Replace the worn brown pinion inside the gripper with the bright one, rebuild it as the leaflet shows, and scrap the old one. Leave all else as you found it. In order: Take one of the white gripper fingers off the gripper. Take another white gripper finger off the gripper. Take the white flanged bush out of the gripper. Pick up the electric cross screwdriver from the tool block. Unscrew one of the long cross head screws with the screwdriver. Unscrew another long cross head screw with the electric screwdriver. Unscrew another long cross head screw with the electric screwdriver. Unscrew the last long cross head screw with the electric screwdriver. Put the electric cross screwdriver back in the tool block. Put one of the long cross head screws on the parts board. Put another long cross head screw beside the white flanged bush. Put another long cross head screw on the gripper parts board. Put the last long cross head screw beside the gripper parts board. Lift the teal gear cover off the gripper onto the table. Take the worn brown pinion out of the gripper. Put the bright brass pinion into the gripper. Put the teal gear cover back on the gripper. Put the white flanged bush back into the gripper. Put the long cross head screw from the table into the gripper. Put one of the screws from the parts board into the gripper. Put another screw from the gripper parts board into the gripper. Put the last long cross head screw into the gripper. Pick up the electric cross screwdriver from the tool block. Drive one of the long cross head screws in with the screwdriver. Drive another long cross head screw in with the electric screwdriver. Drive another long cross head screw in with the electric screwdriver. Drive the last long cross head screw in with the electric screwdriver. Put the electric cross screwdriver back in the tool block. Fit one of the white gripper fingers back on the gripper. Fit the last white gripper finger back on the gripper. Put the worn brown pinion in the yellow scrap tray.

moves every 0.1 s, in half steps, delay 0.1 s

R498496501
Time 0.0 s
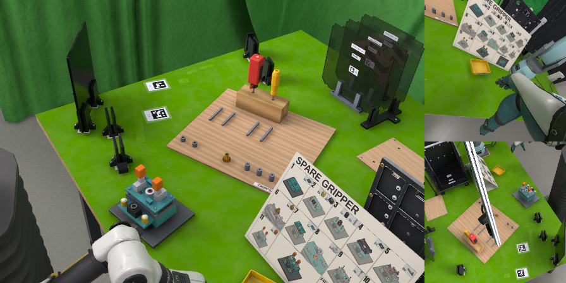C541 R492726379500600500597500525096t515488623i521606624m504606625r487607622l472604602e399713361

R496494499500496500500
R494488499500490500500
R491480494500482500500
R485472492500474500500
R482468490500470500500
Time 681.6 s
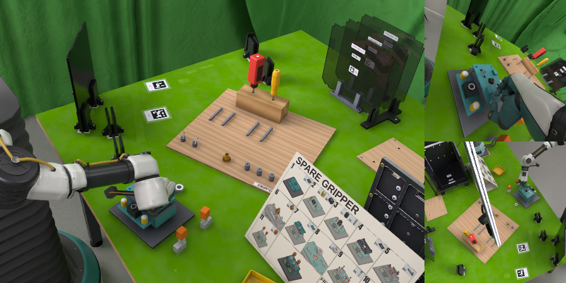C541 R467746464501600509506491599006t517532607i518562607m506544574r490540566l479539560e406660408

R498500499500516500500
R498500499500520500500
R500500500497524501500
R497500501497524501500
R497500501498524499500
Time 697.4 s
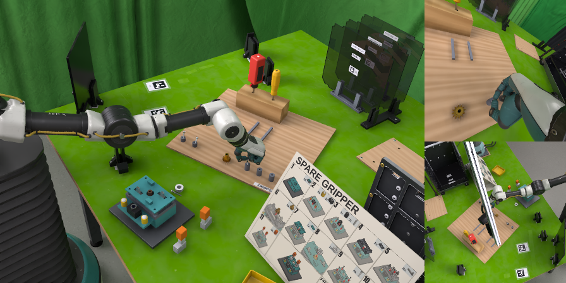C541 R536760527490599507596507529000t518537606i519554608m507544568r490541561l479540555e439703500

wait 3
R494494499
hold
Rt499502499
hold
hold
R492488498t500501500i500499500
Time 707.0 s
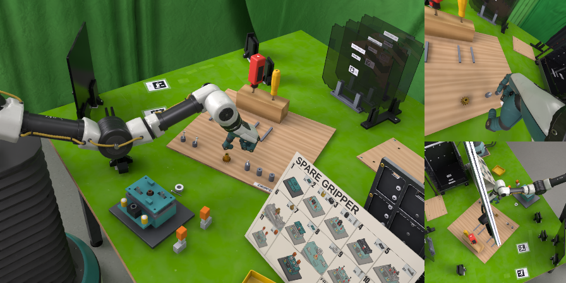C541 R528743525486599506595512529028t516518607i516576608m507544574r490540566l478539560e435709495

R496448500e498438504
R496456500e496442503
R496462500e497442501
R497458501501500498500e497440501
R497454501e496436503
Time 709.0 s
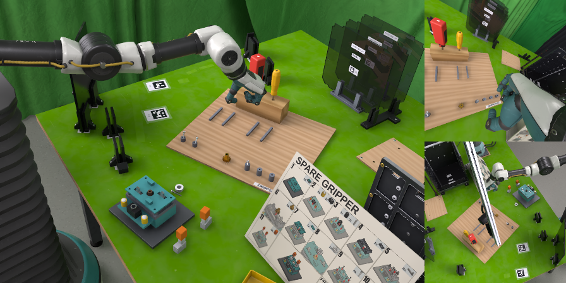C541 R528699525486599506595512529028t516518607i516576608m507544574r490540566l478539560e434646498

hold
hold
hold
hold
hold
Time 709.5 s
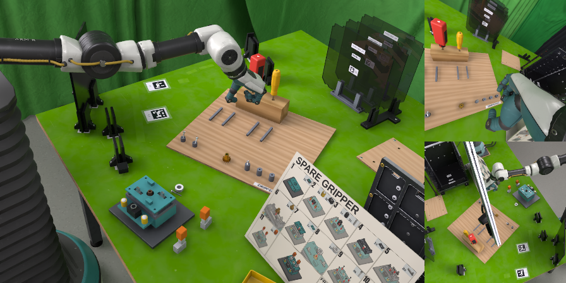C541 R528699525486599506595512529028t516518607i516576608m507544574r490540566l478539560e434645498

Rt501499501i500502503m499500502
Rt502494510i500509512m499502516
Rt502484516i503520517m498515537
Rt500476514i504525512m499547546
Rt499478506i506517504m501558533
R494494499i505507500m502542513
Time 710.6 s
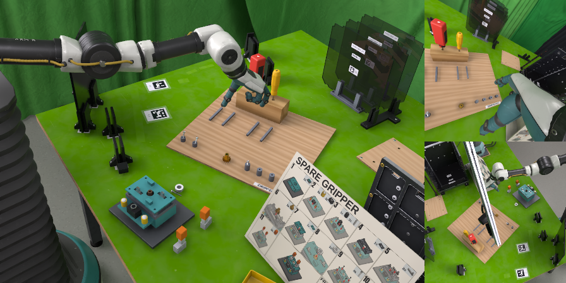C541 R528699525486599506595512529096t515488623i524604625m507606625r490540566l478539560e434645498

R486502493498498499500t500508502i500495501m500495500
R473506487499496497500i500495501
R464512482499494497500t500506501i500497500m500495500
R455514478499492497500i500502499m500496500
R446518474498490495500i500504498
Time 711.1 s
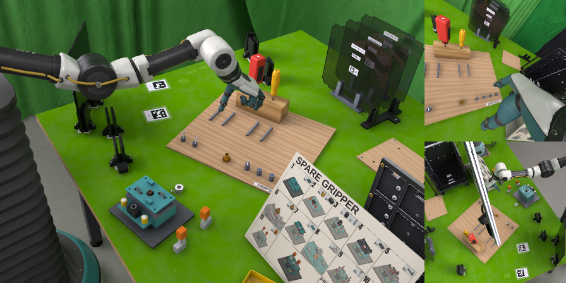C541 R524701522487599505594511531088t515495625i524595627m507600625r490540566l478539560e430658494

R437524469498490495500i500505498
R431528464498488495500t500506501m500497500l501500499
R424534456498486495500t500499500i500504498m499500500l501500500
R418536453499484493500t500499500m500501500
R418534453499484493500i501504498
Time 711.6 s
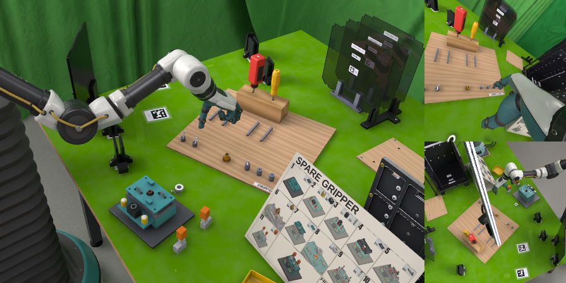C541 R507709512493600501591506541085t515497625i523595627m506597625r490540566l479539559e419681477

R420536454499484493500i501504498
R420536454499484493500i501504498
R421534457498484495500i500504498
R422534455499482497500t500505501i500506498m500497500
R423538453499482497500t500514502i500502500m500493500r500501498l500500498
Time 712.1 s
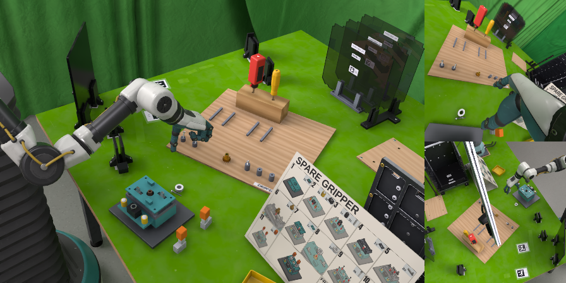C541 R487719500499600499584501554086t515496625i523595627m506598625r490540566l479539560e403691449

R425540450500482500500t501522502i500497501m500489500r500500497
R424542447502482501500t501519500i500495501r500500497l500500497
R422544446502482501500t500487498i500502498m500507500r500500502l500500502
R423542444499480502500i500506498r500500502l500500502
R430536448499482502500i500506498r500500502
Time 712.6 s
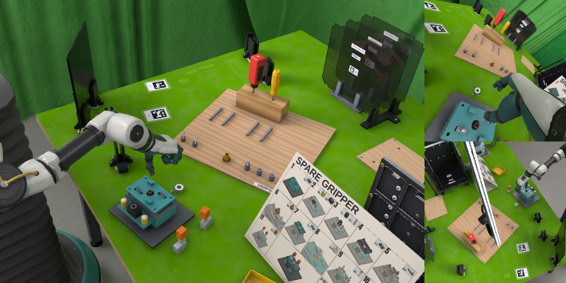C541 R468730486501600499575500566072t516507626i523594627m506593626r490540565l479539558e391680419

R451532463501486503500r500500501
R474528480
R492516494500498500500
hold
hold
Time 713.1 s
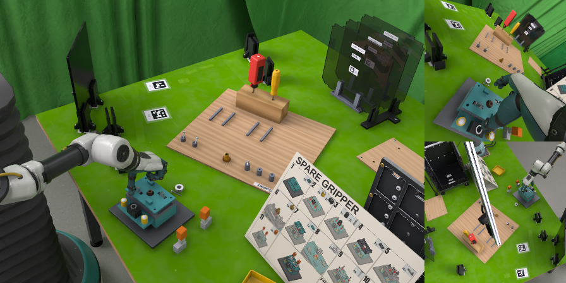C541 R459737479500600500569500572088t515495625i523599626m506598625r490540566l479539559e389667407

hold
hold
R501498503
R502500505
hold
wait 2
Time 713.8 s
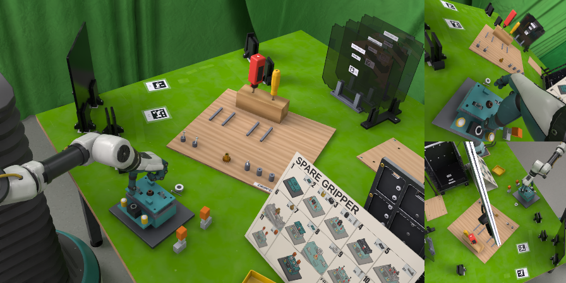C541 R460737479500600499569500572088t515495625i523599626m506598625r490540566l479539559e388669407

R501504503i500501500
R503510504t500508501i500497500m500495500r500500499l500500499
R504516506t500502500i500497500m500498500r500501500l500499500
R504522506500498500500t500511501i500495501m500494500r500500499l500500499
R503522504t500497500i500501500m500501500r500500501l500500501
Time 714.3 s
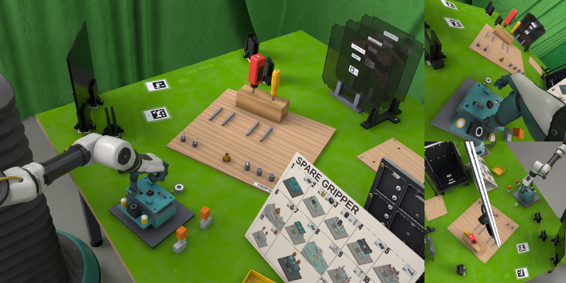C541 R460740480500600500569500572081t515500625i523596626m506595625r490540566l479539559e386673410

R501516503t500497499i500501499
hold
hold
hold
hold
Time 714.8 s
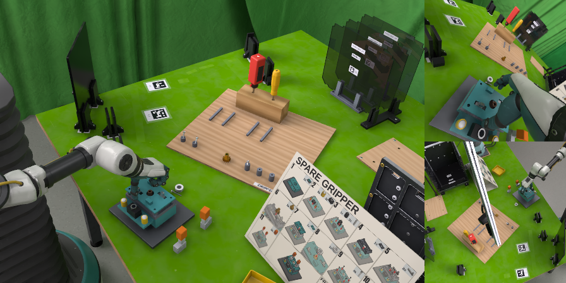C541 R461743480500600500568500573084t515498624i523596625m506596625r490540566l479539560e384677412

hold
R501502503
R501506503
R499508502
R499508502
R499510502
R498510504
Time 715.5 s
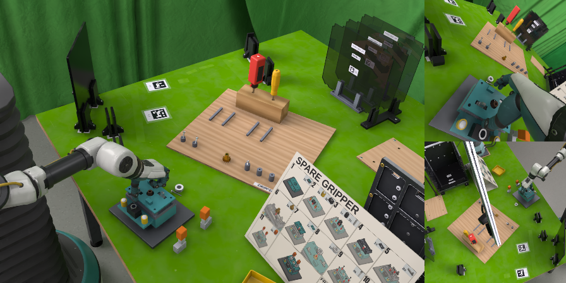C541 R461745480500600500568500573084t515498624i523596625m506596625r490540566l479539560e384679414

hold
hold
hold
R498498499t500506500i500493500m500495500
R496498498
Rt500501500i500494500m500495500
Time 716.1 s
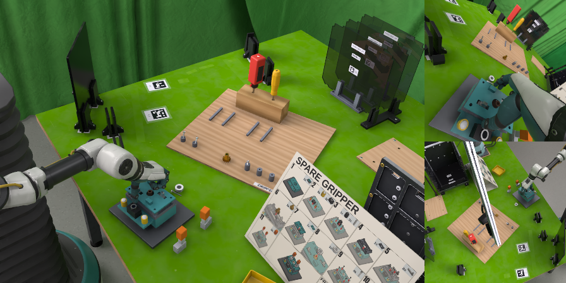C541 R461747480500600499568501573082t515498624i523595625m506595625r490540566l479539560e383680415

Rt500502500i500498500m500499500
Rt500519501i500491501m500493500r500500498l500500499
Rt502536497i499484500m500486498r500500497l501500497
Rt503547493i499477499m499480497
Rt503545493m499479497r500500497l501501497
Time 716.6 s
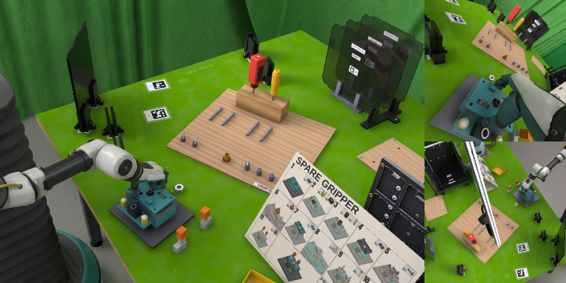C541 R460747480500600499568501573075t515502624i524591625m507592625r490540565l479539559e383680414

Rt503545492i498475498m499478496r500500497l501500497
Rr500500497
Rr500500497l500500498
hold
Rm500479497r500501497l500500498
R499496502
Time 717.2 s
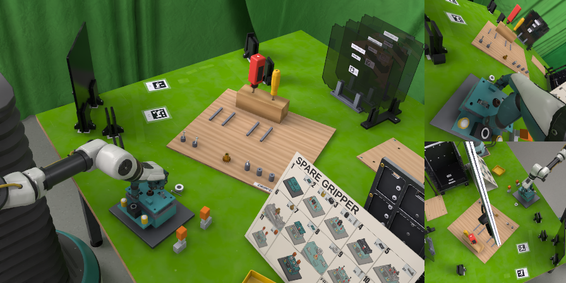C541 R460747480500600499568501573074t515503625i523591625m506591625r490540560l479540554e383680414

R501494503r500501498l500501498
R501490503
R500488504
R498486504r499501499l500501499
R498484504
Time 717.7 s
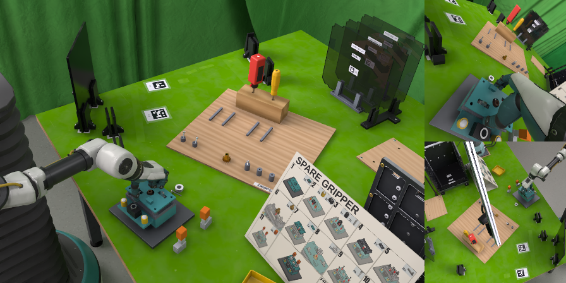C541 R460746480500600499568501573074t515503625i523591625m506591625r490541557l479541552e383679414

R499480502
R497478501r500502499
R496478503
R498476504
R501478503
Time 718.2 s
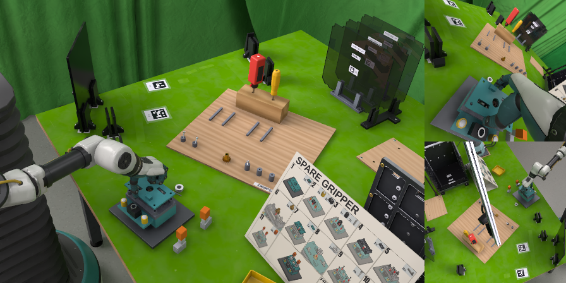C541 R460742480500600500568500573074t515503625i523591625m506591625r490543556l478542551e385675411

R501480503
hold
R499492502
hold
hold
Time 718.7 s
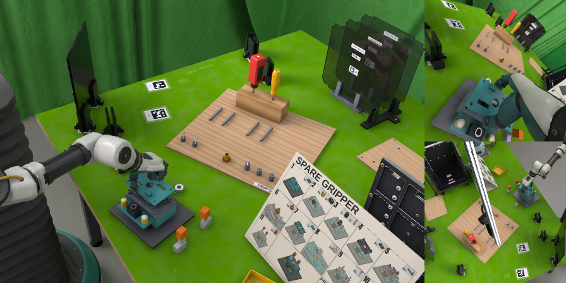C541 R460738480500600500568500573074t515503625i523591625m506591625r490543556l478542551e387671409

hold
R488498510
R474498521
R458498531
R448498537498500499500
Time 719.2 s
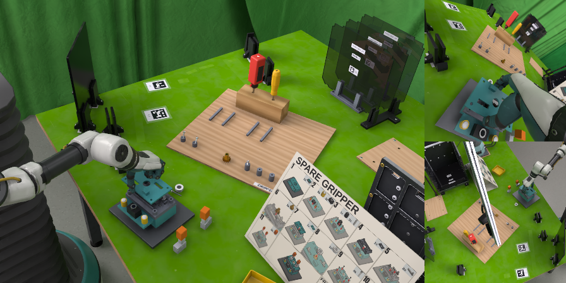C541 R457738482500600500568500573074t515503625i523591625m506591625r490543556l478542551e386673409

R441498542
R439498546
R441498547499498502500
R443498548
R447506545498498499500
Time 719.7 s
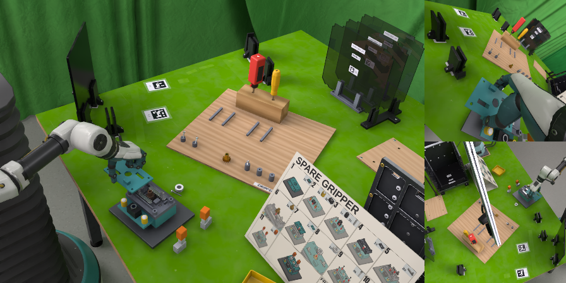C541 R444739491500600499568501573074t515503625i523591625m506591625r490543556l478542551e371687418

R448516541
R455534533496498498500
R465548525495498496500
R480560514495500496500
R492564507495500496500
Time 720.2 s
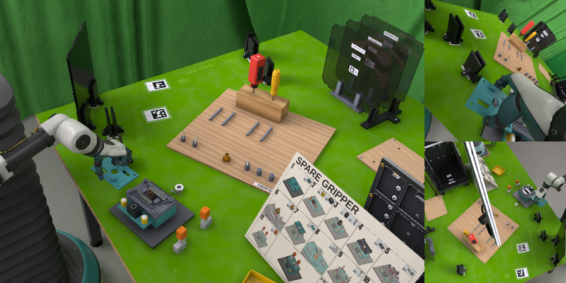C541 R431747500502600496567501574074t515503625i523591625m506591625r490543556l478542551e352700437

R499568502495500496500
R501566503495500496500
R500554504495500496500
R498536504497500496500
R498518504
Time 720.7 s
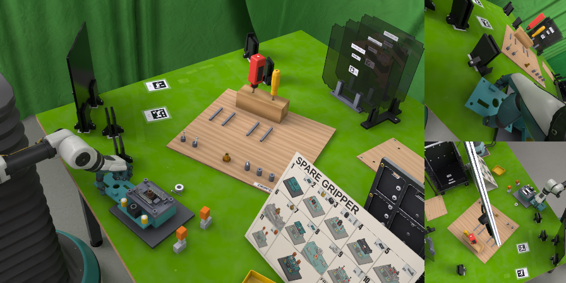C541 R431763501506600493567502574074t515503625i523591625m506591625r490543556l478542551e346703446

hold
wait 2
R499498502
R499502502
R501504503
R501504503
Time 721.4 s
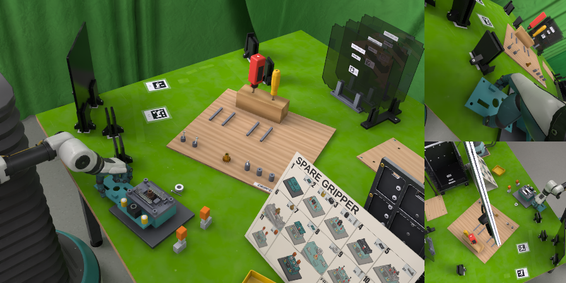C541 R431765501506600492567502574074t515503625i523591625m506591625r490543556l478542551e345703447

R501502503
R498502504
R500502504
R501502503
hold
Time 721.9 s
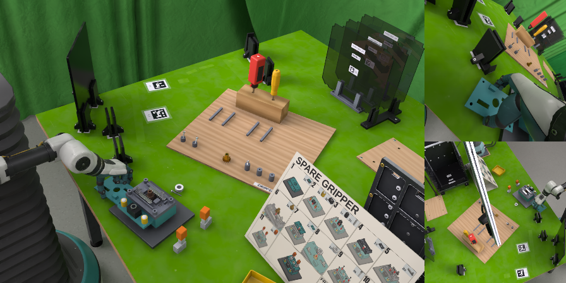C541 R431767501506600493567501574073t515503625i523591625m506591625r490543556l478542551e345703447

R500500500
R499502502
R499504502
R499496502
hold
hold
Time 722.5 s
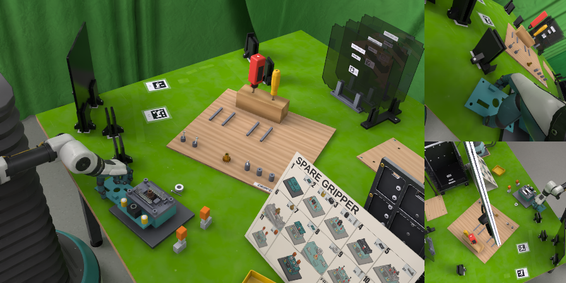C541 R431767501506600492567501574073t515503625i523591625m506591625r490543556l478542551e345703447

hold
R501498503
hold
Rt502530498i499484500m499486499
R499498502t500507500i500496500m500497500
Rt500498500i500502500m500501500
Rt500497500i500504500m500504500
Rt500494500i500506500m500506500r500499501l500500501
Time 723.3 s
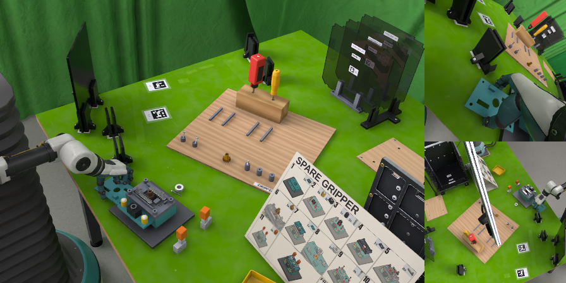C541 R431767501506600493567501574077t515501624i523592625m506592625r490543556l478542551e345703447

Rt500490499i500508501m500512500r500498503l500499504
Rt500492499i500505501m500508500r500498507l500499503
Rt500496500i500503500m500503500r500500505l501498505
Rr500499503l500500503
Rr500500502l500500503
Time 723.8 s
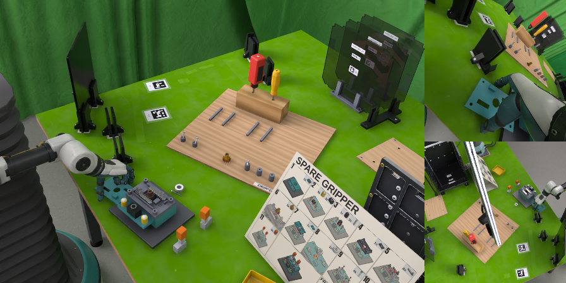C541 R431767501506600493567501574096t515490624i523601626m506603625r490541562l478540555e345703447

Rt500501500r500500502l500500502
R499496502r500500502
Rr500500502
R499496502l501500501
Rr500499501
Rr500499501
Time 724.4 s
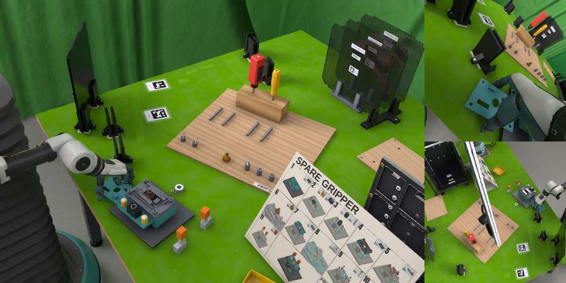C541 R431767501506600493567501574095t515491624i523600626m506602625r490541565l479540559e345703447

R501498503l500499501
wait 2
R499482502
R499468502
R499460502
R499466502
R499476502
